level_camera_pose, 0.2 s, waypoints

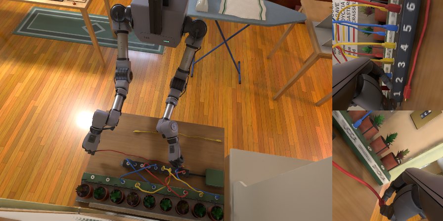R -383 1093 330, -36 92 -16, -9 -21 -97, 0, tips 15 36 124, 21 56 125, 5 45 63, -12 43 56, -28 40 51. L 123 1110 268, 62 67 -41, 40 18 90, 10, tips 15 -28 125, 22 -64 126, 5 -44 74, -11 -40 66, -27 -38 59. Base. Camera 1158, 3 87 48, 100 -3 0
R404773333464592484491479403000t500500500i500500500m500500500r500500500l500500500 L531777317562567459540518590010t500500500i500500500m500500500r500500500l500500500 B500500500

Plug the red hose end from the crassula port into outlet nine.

R407773337474595483488479403000t506523491i498480490 L531777317562567459540518590011i500498500m500500499r500500499
